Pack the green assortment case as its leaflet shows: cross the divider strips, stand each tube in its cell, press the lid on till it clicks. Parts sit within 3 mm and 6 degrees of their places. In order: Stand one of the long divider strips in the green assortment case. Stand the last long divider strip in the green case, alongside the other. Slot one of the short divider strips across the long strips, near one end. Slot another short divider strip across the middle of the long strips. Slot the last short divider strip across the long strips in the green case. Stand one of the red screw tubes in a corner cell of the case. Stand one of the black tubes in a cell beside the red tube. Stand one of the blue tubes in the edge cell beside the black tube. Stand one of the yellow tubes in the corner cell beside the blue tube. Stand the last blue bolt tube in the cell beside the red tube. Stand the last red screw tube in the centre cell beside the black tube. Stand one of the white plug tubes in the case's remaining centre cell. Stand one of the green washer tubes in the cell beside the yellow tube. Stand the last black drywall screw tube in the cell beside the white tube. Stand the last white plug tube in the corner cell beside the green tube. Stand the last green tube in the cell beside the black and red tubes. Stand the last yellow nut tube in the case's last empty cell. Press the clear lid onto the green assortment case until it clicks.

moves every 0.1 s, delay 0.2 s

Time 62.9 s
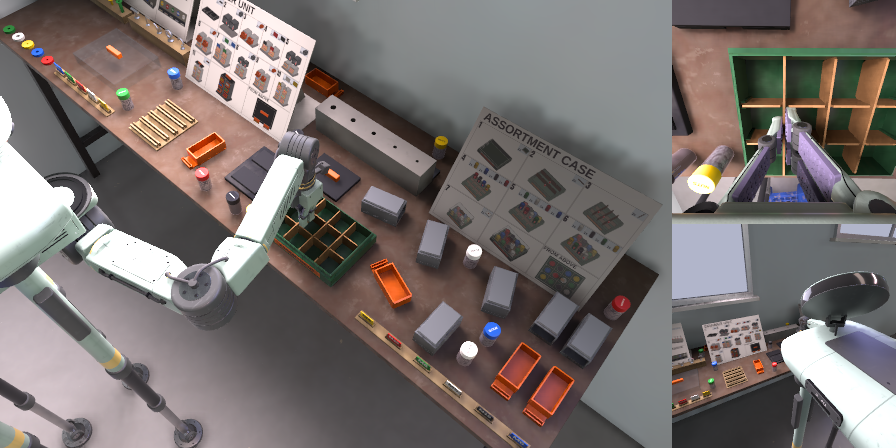C556 R484773438500600500576500435002e446717356

hold
R500501501500500500514
R500501500500500500507
hold
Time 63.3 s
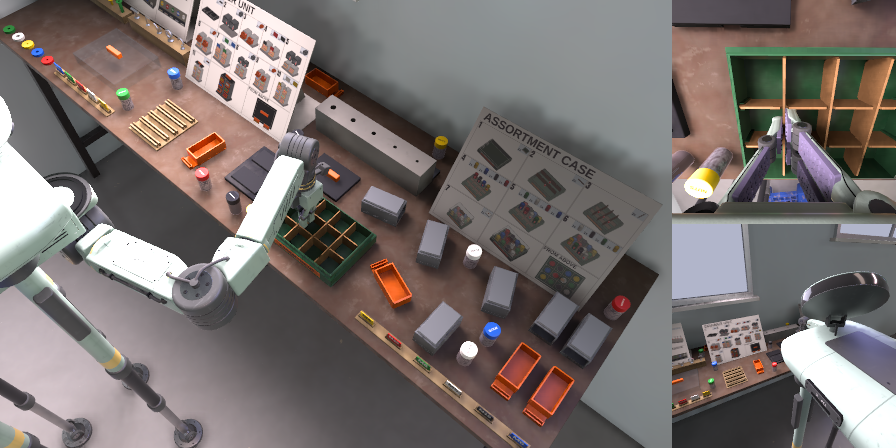C556 R484774438500600500576500435002e446717356

hold
R500498500
R500496500
R500489500
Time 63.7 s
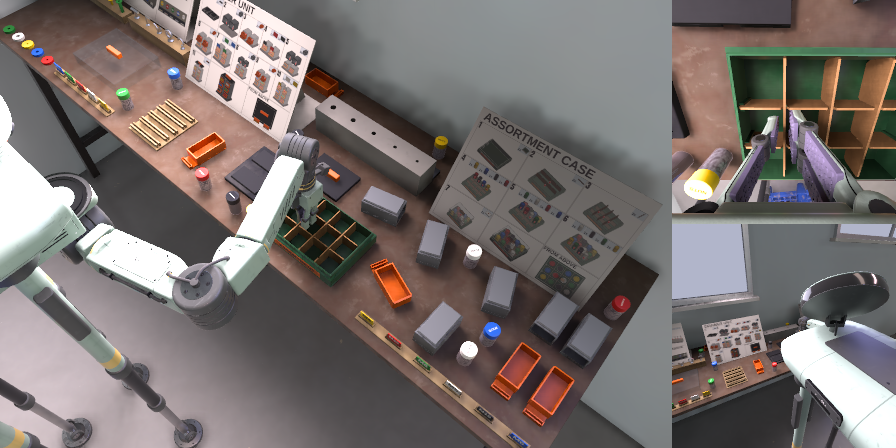C556 R484775439500600500576500435013e446717357

R500480500500500500540
R500468500500500500540
R498459502500500500540
R487454507500500500537
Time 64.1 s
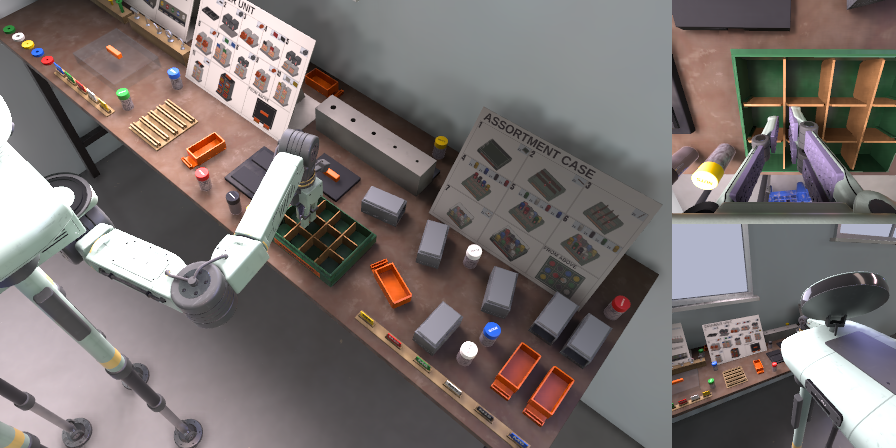C556 R484770439500600500576500435014e446715357

R472456513
R456471520
R445488525
R441498529
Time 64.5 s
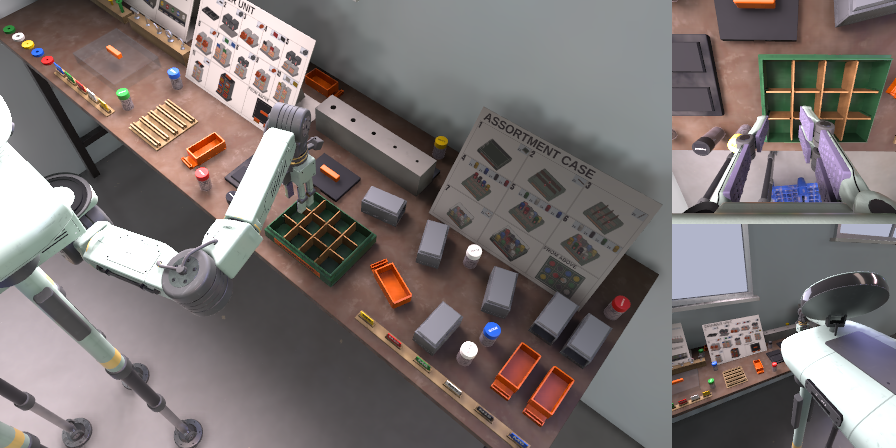C556 R478752441500600500576500435044e444706359

R440500530
R440500530
R440499529e508491524
R439499529e515502531
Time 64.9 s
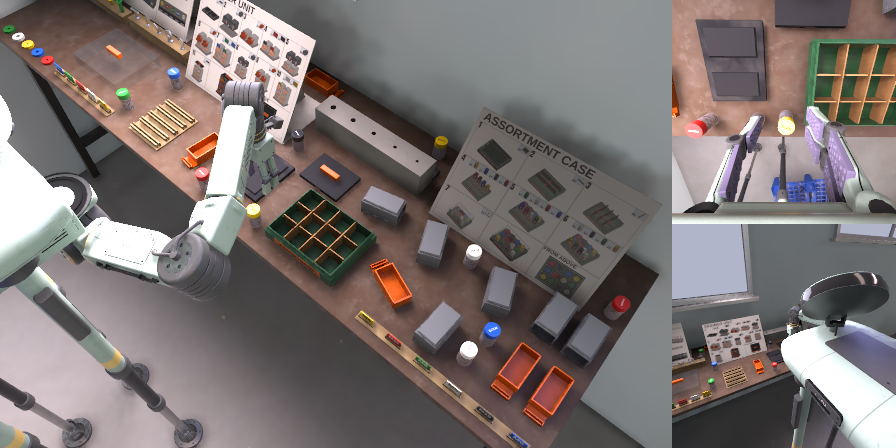C556 R455749452501600500576499435056e444700363

R441501528e515502535
R446508526e516507538
R454515522e516511538
R469520516e513513527
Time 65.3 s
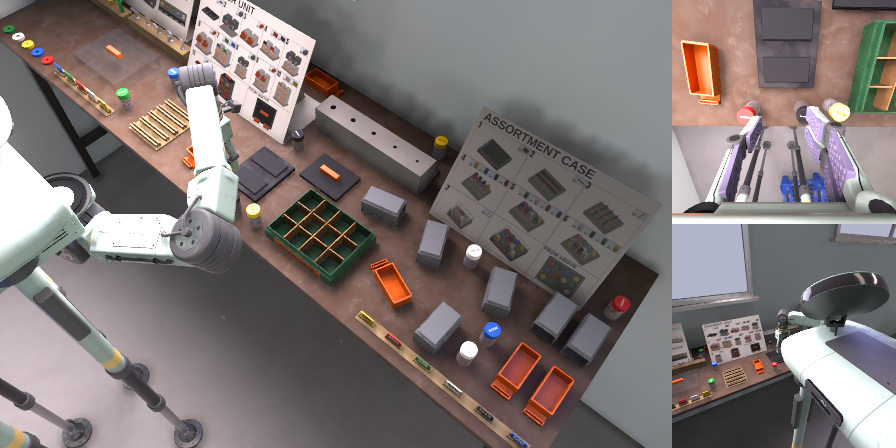C556 R430749463501600500576499435056e449698375

R481519510
R492512504
hold
hold
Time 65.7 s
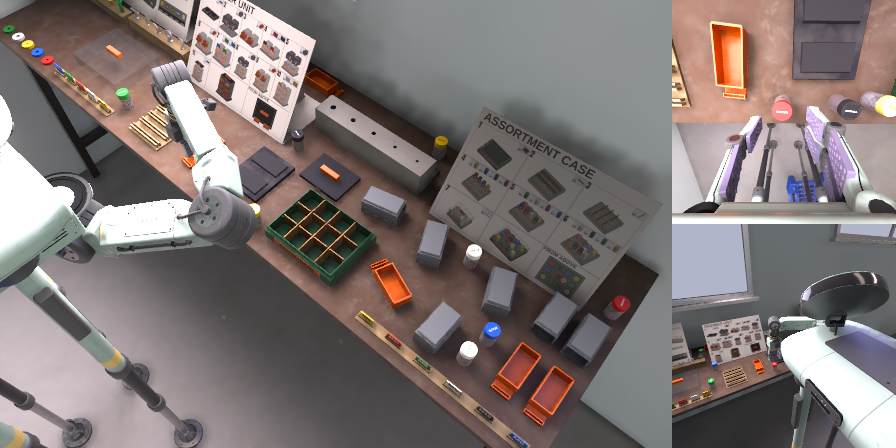C556 R416756470501600499576499435056e453701388

hold
R501509500
R502518499
R501525499
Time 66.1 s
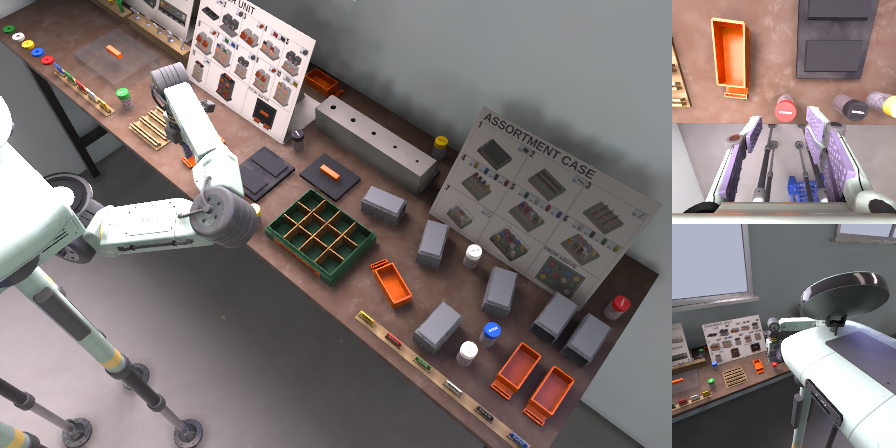C556 R416757470500600500576500435056e453701388

R501526499500500500470
R500522500
R501516501
R500509500
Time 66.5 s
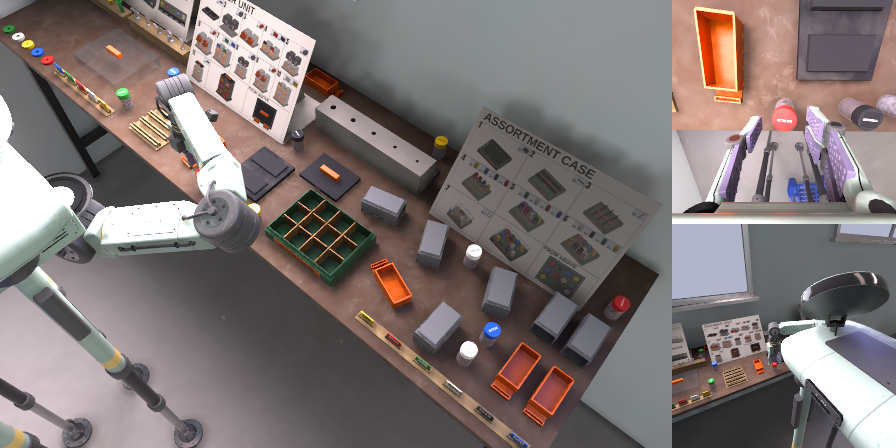C556 R416765470500600500576500435056e454705388

hold
hold
hold
hold
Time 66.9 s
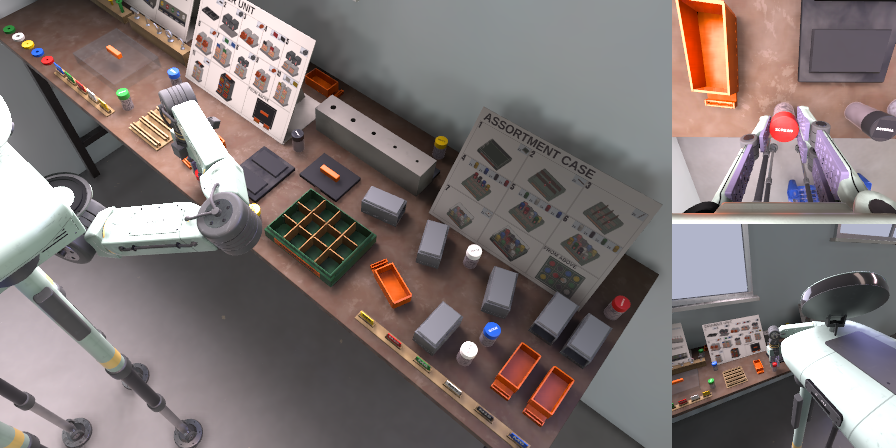C556 R416770470500600500576500435033e455706388

R500498500
R500489501
R500478501
R500465500
R500458499
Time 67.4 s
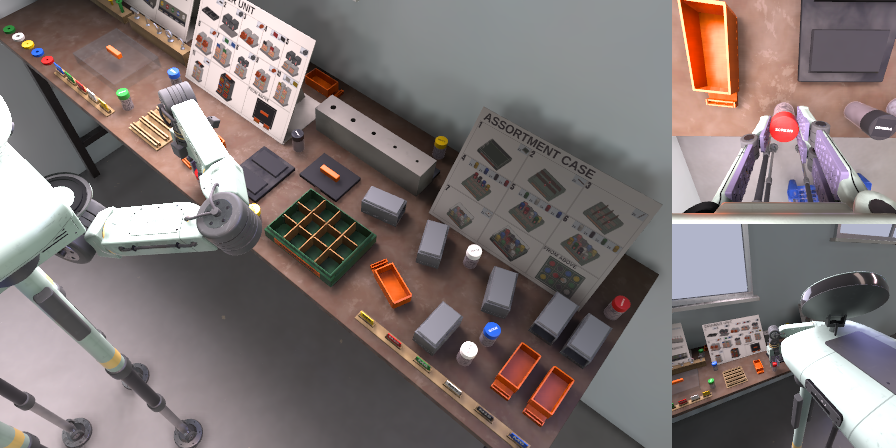C556 R416768470500600500576500435032e455706388

R500462500
R500473501
R500486501
hold
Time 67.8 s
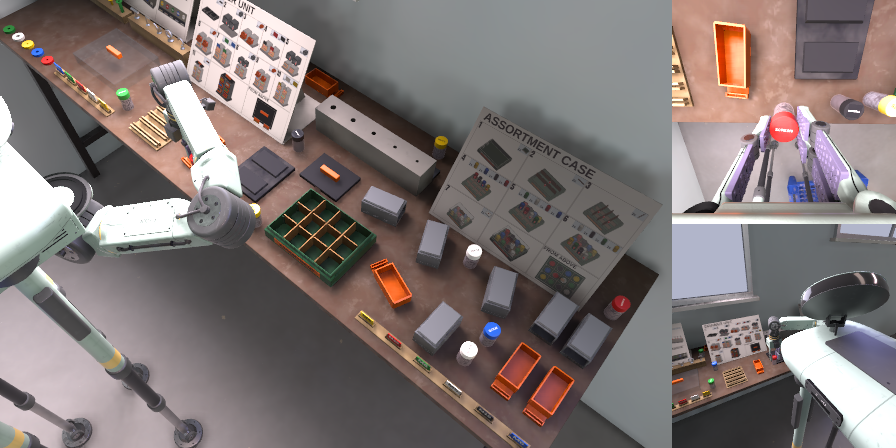C556 R416753470500600500576500435032e452699387

hold
hold
hold
R509494498
R519487495
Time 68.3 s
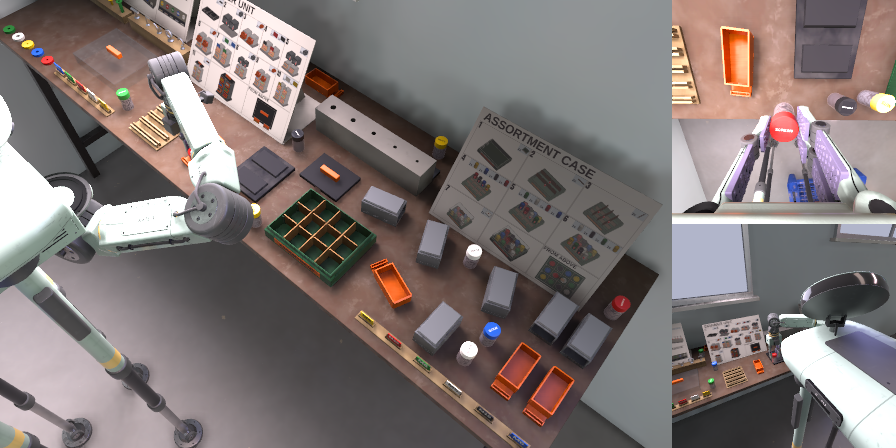C556 R416750470500600500576500435032e452698388

R535483490
R547484487
R558490485e500516477
R563497484
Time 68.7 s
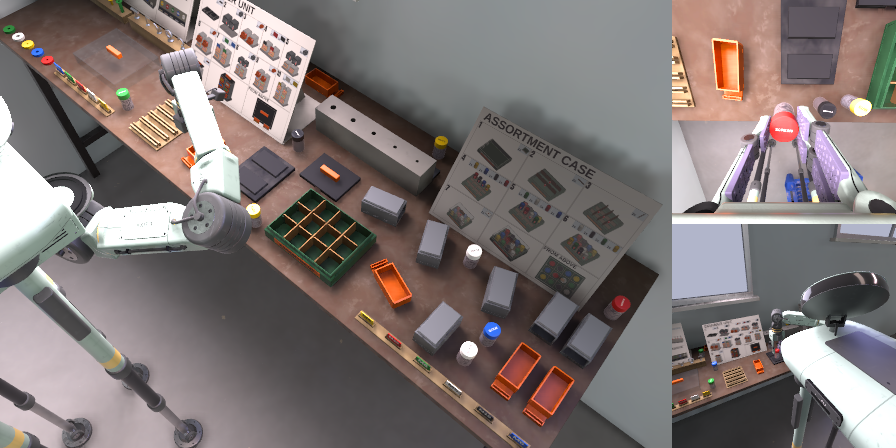C556 R426745467500600500576500435032e451699383

R567502482
R567502482500500499500e493498482
R570501482e493493487
R570501484
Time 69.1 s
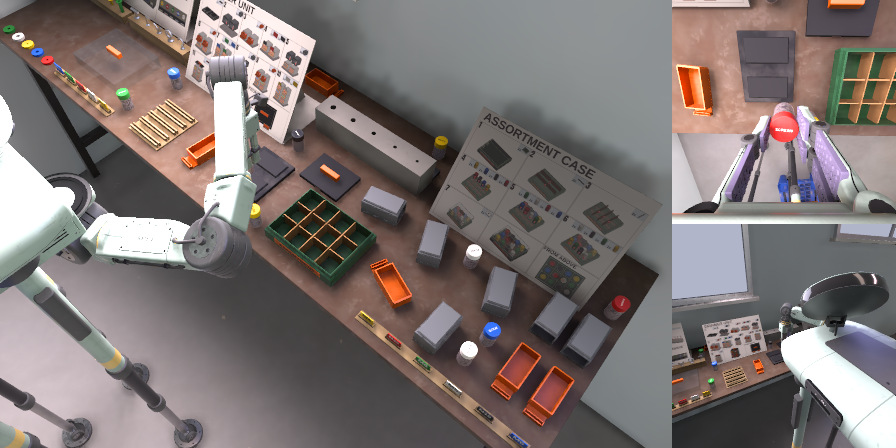C556 R452743461499600500576501435032e451705375

R562508485
R555515485
R539518489
R523517494
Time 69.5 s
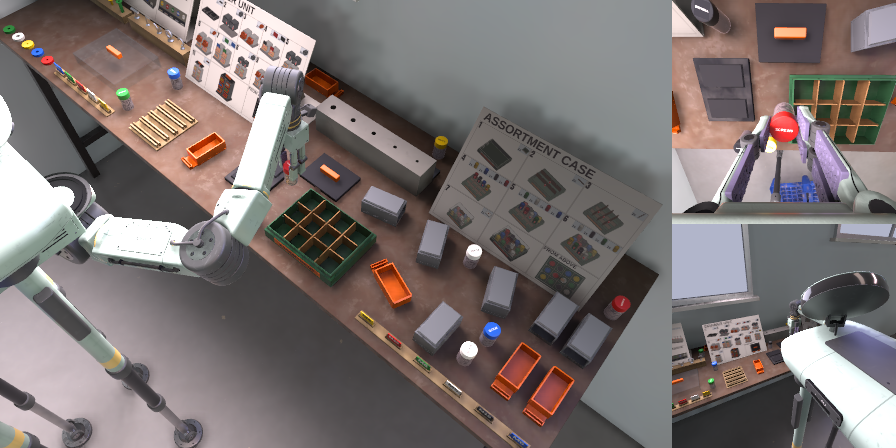C556 R479745455499600500576501435032e450705372

R510511498
R503505499
R500501500
hold
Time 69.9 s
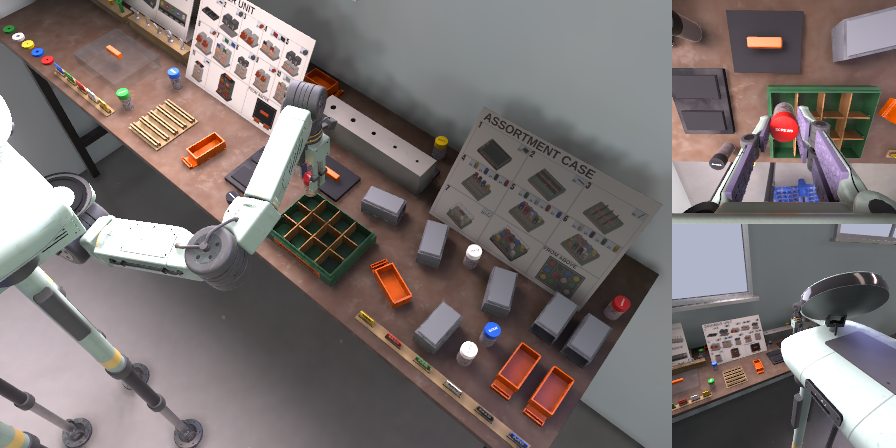C556 R487751452500600500576500435032e452709372

R500501501
R500509501
R500520500
R500530500
R500533500
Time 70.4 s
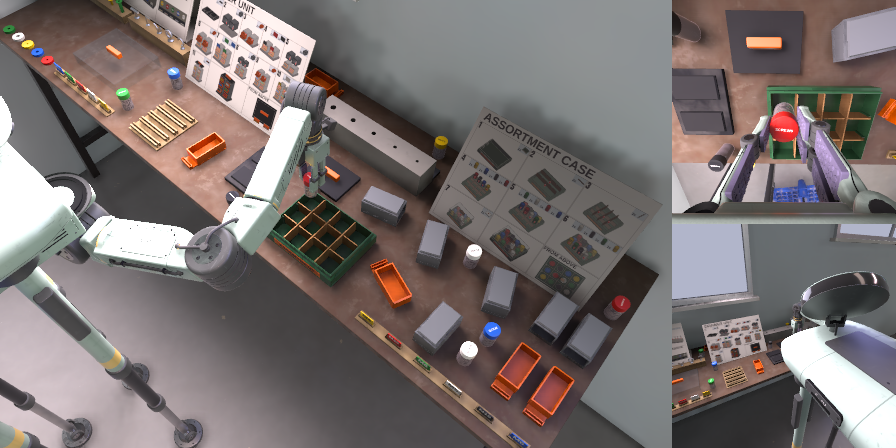C556 R487752452500600500576500435032e452710372

R500530500
R500520500
R500512500
hold
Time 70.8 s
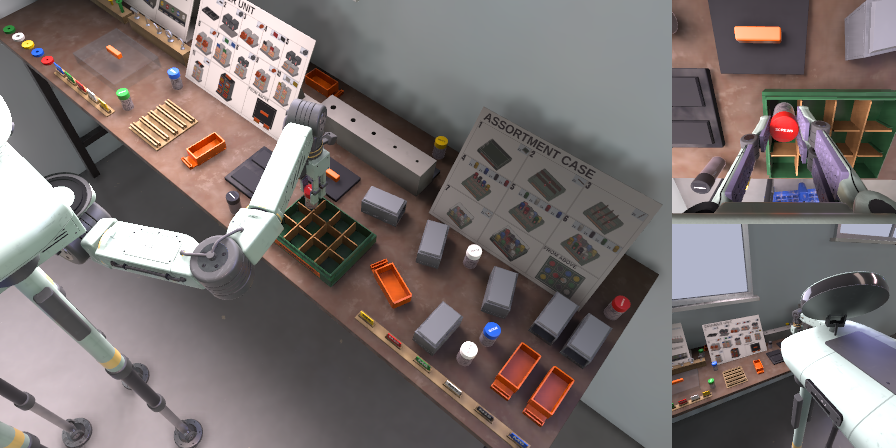C556 R488765452500600500576500435032e453716370

hold
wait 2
R500501499
hold
R500502499500500500515
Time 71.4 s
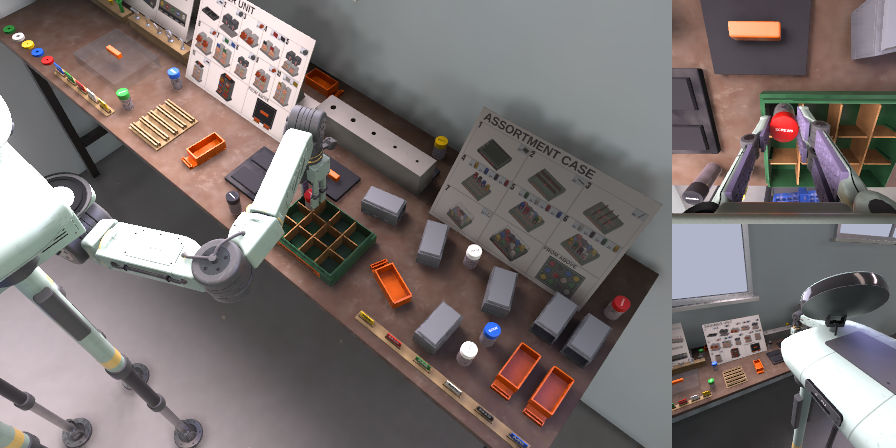C556 R488768452500600500576500435032e453717370

R500502500500500500511
hold
R500500500
hold
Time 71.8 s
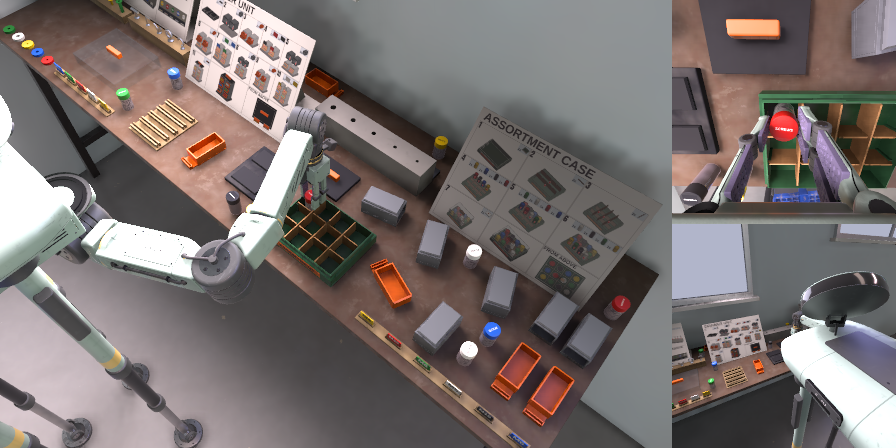C556 R488769452500600500576500435038e453718369

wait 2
R499498500
R499495500
R500488500
R500479499500501500513
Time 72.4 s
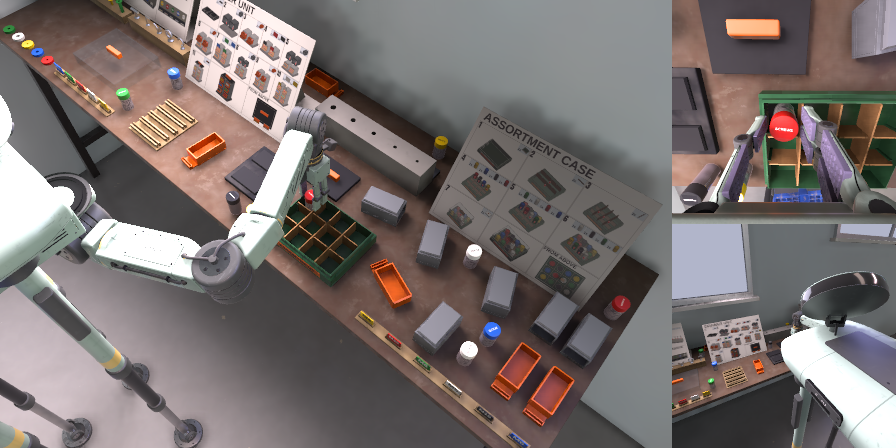C556 R487768452500600500576500435043e453718369

R498468499500506500500
R493463499500513500500
R478466500500521500500
R462475500500526500500
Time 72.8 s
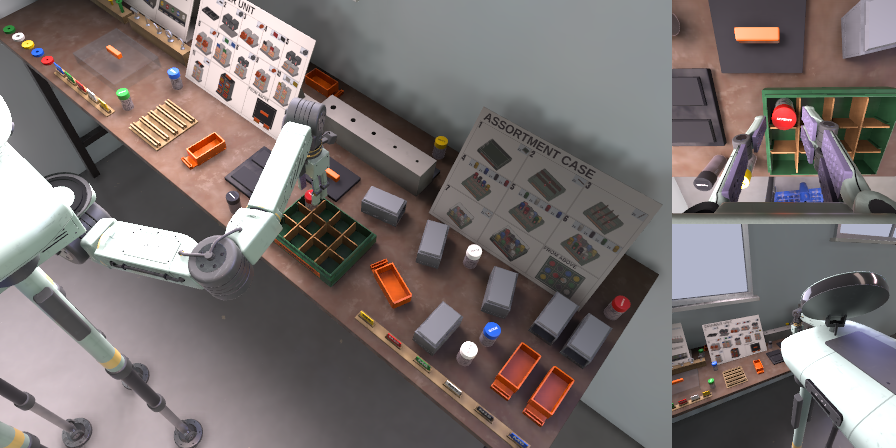C556 R487760452500600500574500433048e452713370

R448487501500527500500
R439495502500527501500
R434500501500527501500e488486487
R435502501500526501500
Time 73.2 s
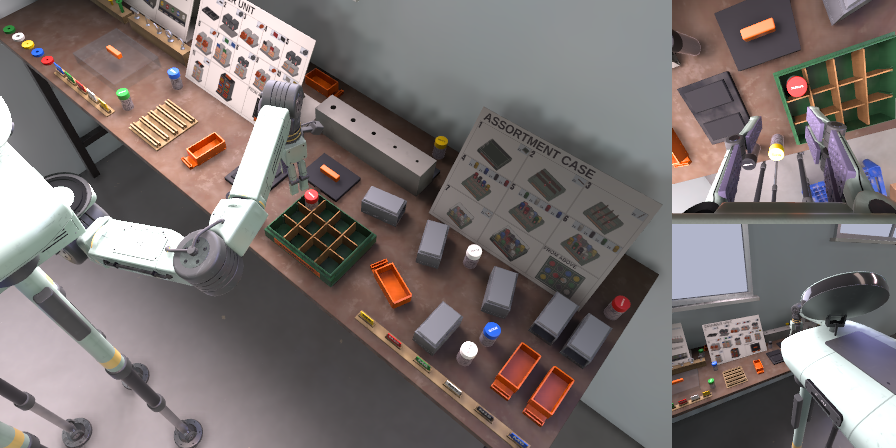C556 R474749452501600500548500412056e448705366

R443509500500524501500
R453516500500522502500e500505497
R467520500500517502500e506514499
R480518500500511501500e505511500
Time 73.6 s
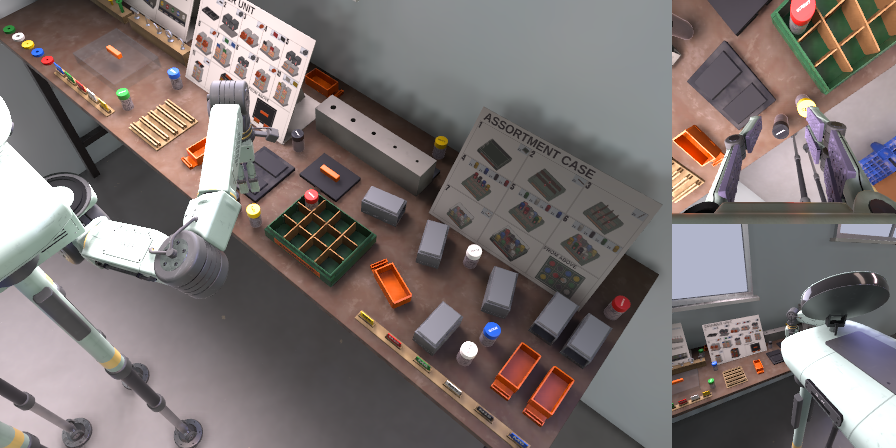C556 R448750452501600500514500401056e443698362

R491511500500506501500e501503499
hold
hold
hold
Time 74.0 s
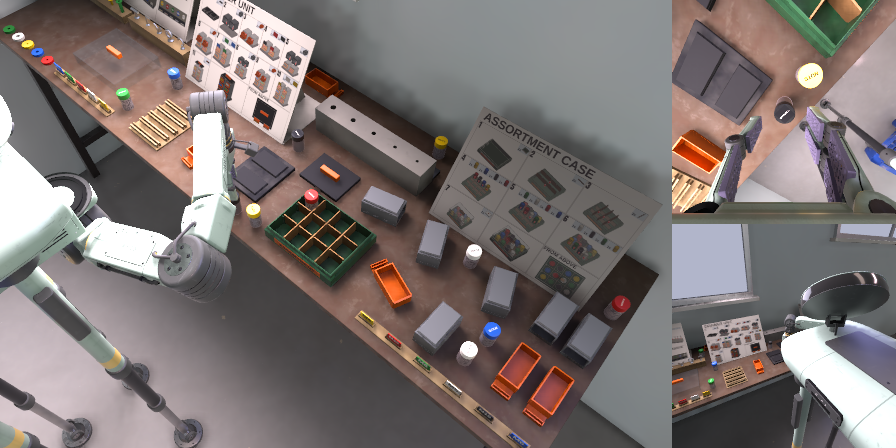C556 R438757452501600500495500400056e444701362

R500509500
R500518499
R500525499
R500525499500499500470
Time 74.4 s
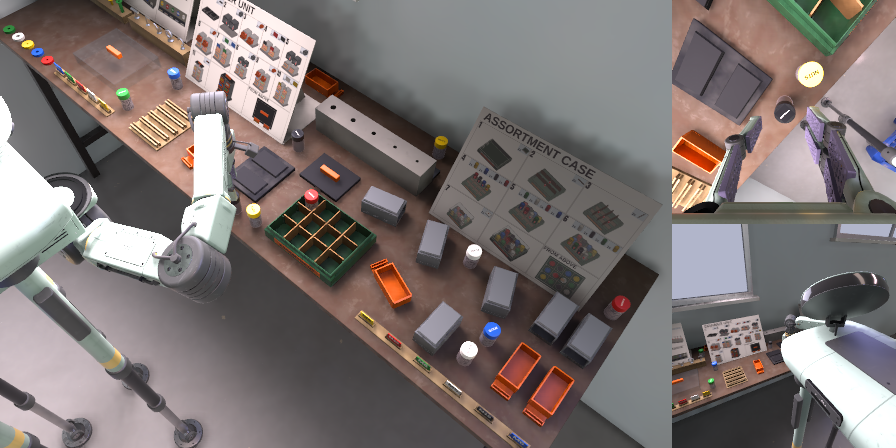C556 R438758452500600500495500400056e444702362

R500520499
R500514499
R500508499
hold
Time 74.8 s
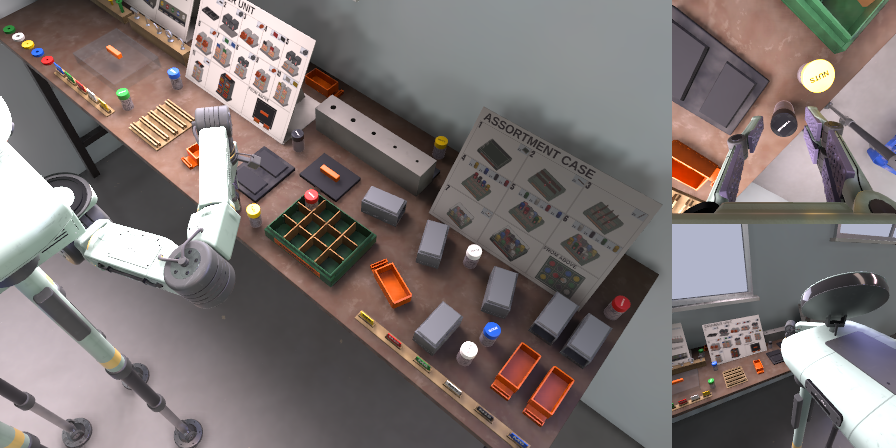C556 R438768451500600500496500400049e446706361

hold
hold
hold
R500498500
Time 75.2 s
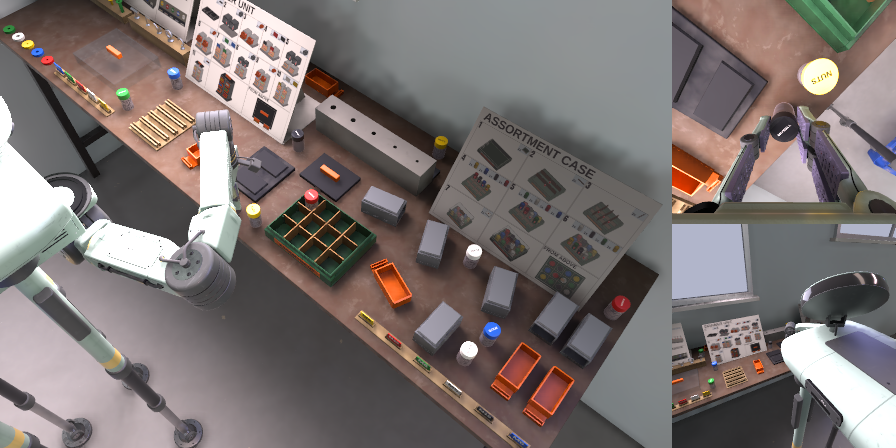C556 R438770451500600500496500400032e446706361

R499490500
R499478500
R500464500
R501456501
R500462501
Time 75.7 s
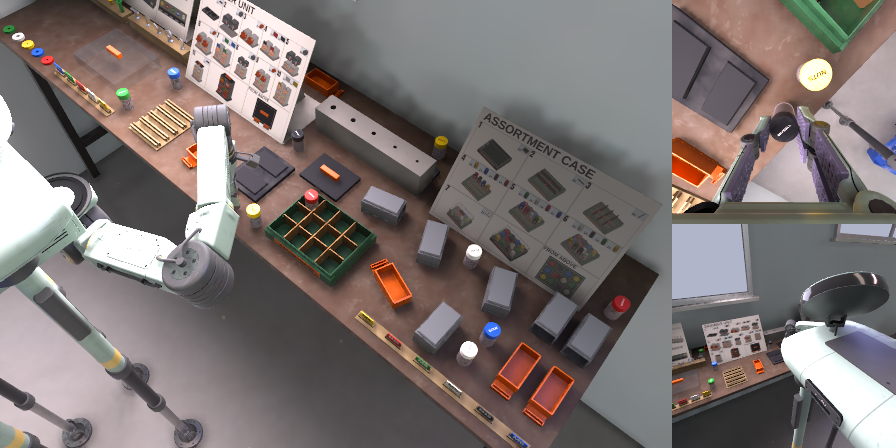C556 R438764451500600500496500400032e445705361

R500472500
R500486499
hold
hold
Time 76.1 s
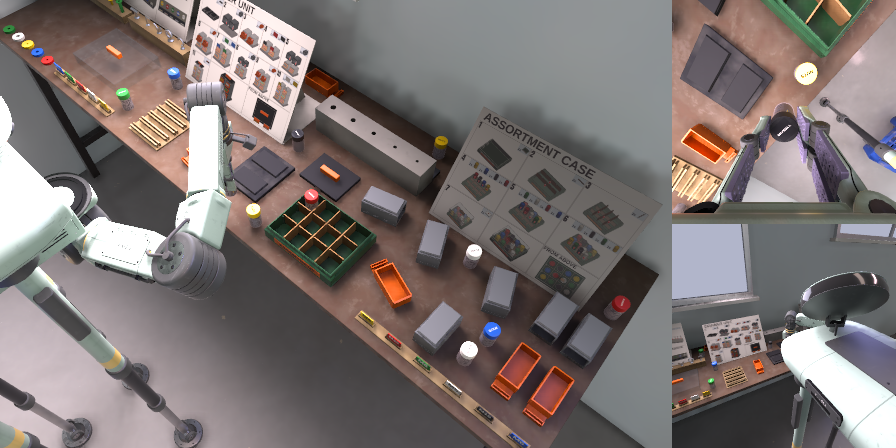C556 R438750451500600500496500400032e443698361

R500500500
R501498500
R509493499
R519488497e501503498
R534485495
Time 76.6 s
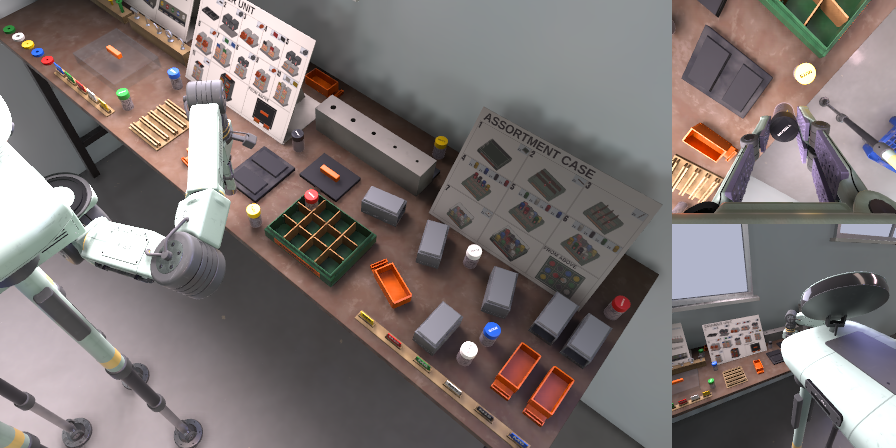C556 R438749451500600500496500400032e442698361

R549485493
R561492491
R569498491
R570501491
